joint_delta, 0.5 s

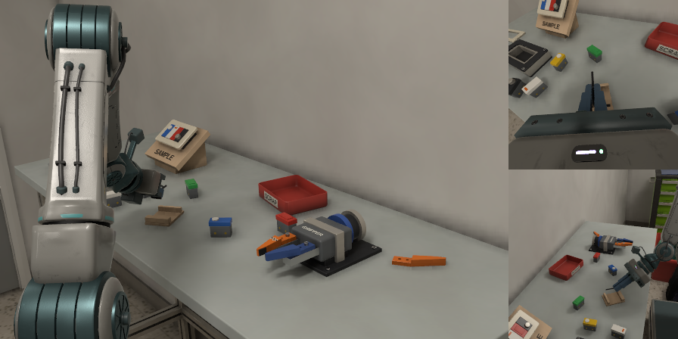R joints -44 31 13 113 -122 32 -41, 487 465 69, 73 39 -56, 45 -89 -3, 4. Torso joints 455. Camera -204 -649 550, 63 71 -33, 73 -68 -7

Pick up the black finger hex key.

R538451525539648565732496
